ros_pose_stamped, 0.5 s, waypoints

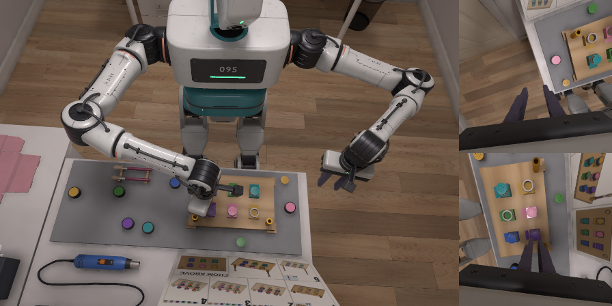R 457 -60 94, 0 0 -100, 94 -33 0, 13. L 398 321 130, 0 0 -100, -24 -97 0, 41. Base. Camera 706 -35 989, -43 5 -90, 2 100 5
right_pose: {position: {x: 0.4572, y: -0.0596, z: 0.0941}, orientation: {x: 0.816, y: 0.578, z: 0.001, w: 0.001}}
right_gripper: {position: 0.0130}
left_pose: {position: {x: 0.3976, y: 0.3210, z: 0.1303}, orientation: {x: 0.992, y: -0.123, z: 0.001, w: 0.000}}
left_gripper: {position: 0.0408}
base: {forward: 0.0000, left: 0.0000, turn_left: 0.000}

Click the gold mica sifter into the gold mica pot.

right_pose: {position: {x: 0.4169, y: -0.1765, z: 0.1328}, orientation: {x: 0.816, y: 0.579, z: 0.000, w: 0.001}}
left_pose: {position: {x: 0.3449, y: 0.2181, z: 0.0672}, orientation: {x: 0.895, y: -0.446, z: 0.000, w: 0.000}}
base: {forward: -0.0002, left: 0.0000, turn_left: 0.000}
